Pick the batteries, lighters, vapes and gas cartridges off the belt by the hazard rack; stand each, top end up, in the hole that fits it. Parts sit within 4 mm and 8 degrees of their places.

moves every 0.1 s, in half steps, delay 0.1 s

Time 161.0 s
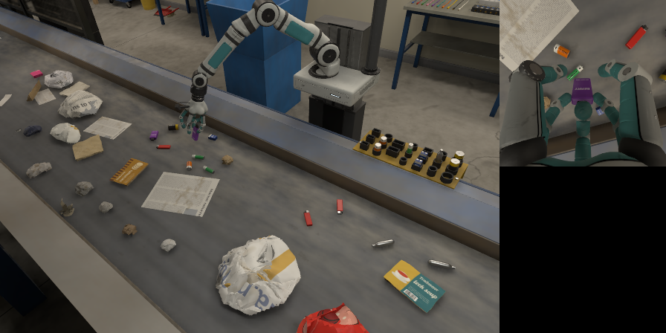C542 R413755614474595484533524591050t500449646i548484647m515521649r513483593l473491649e510632642

R622480448506448492500
R624480449506448492500
R625480451507448494500
R626480454506448496500
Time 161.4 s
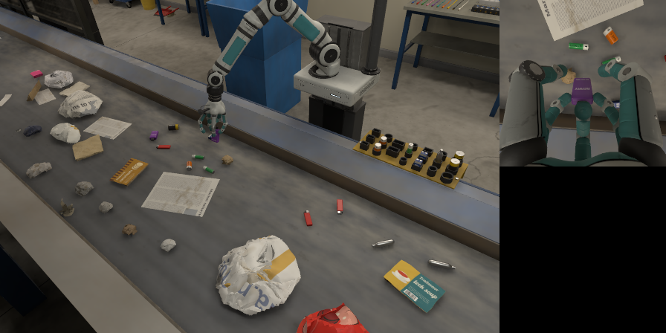C542 R443751600487597480491519598050t500449646i548484647m515521649r513483593l473491649e522621639

R627480457506446496500
R627482457508446497500
R626482459508448497500
R627480461508448497500
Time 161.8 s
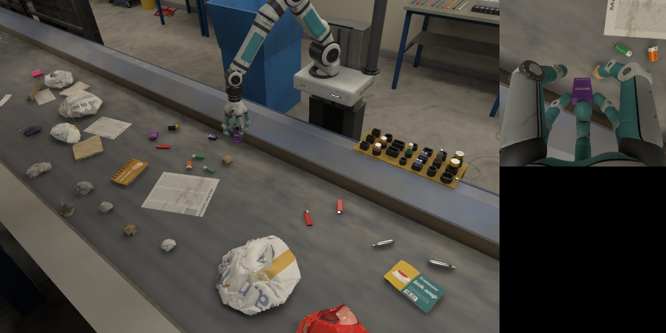C542 R471747590496598483454514588050t500449646i548484647m515521649r513483593l473491649e536613637

R628480464507448499500
R630482465507448499500
R631482467507446499500
R630482469506446501500
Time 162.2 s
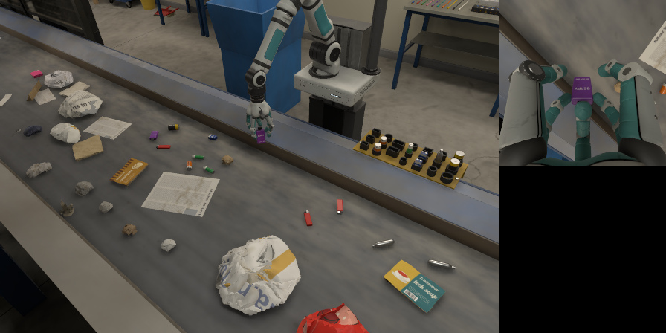C542 R495744583501599487427509568050t500449646i548484647m515521649r513483593l473491649e550607636

R630482471506448501500
R631480474508448501500
R632480476507446503500
R633482477505446504500
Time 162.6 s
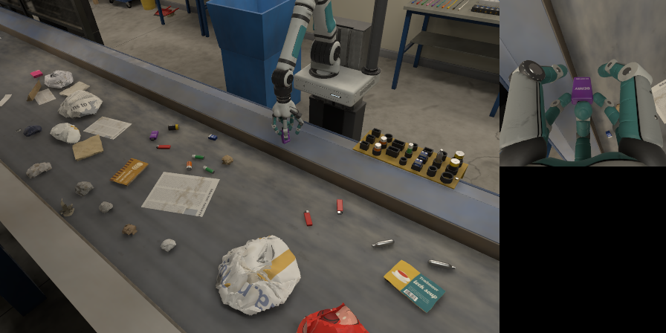C542 R527740575503600495405504530050t500449646i548484647m515521649r513483593l473491649e563604639

R633482479505446504500
R632480481505446504500
R633480483503446503500
R634482486503446503500
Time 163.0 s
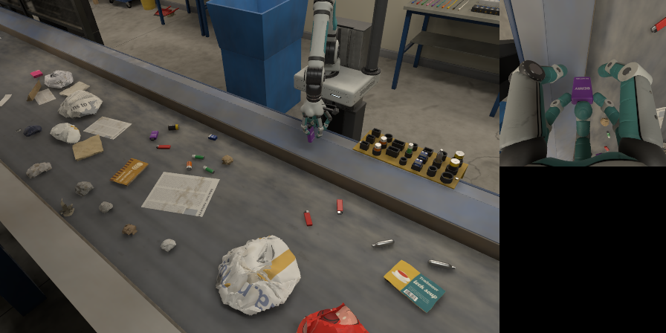C542 R555736570499600500401499490050t500449646i548484647m515521649r513483593l473491649e572602642

R634482486502444505500
R634482486502444505500
R635482489502444505500
R634484491499442506500
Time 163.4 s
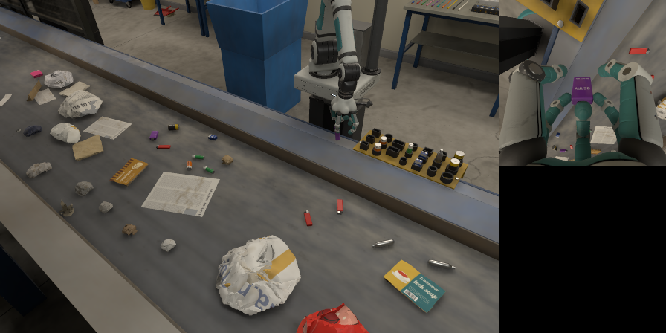C542 R584733567493600500413494450050t500449646i548484647m515521649r513483593l473491649e578602643

R635484493499442506500
R636486496498442505500
R636492496498440505500
R633498497498440505500
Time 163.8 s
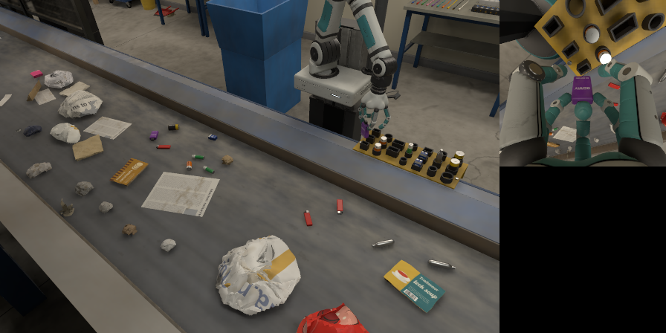C542 R610730565488599497438490422050t500449646i548484647m515521649r513483593l473491649e585603639

R633508497496440505500
R623518499495444502500
R587522502497460501500
R546520501498478499500
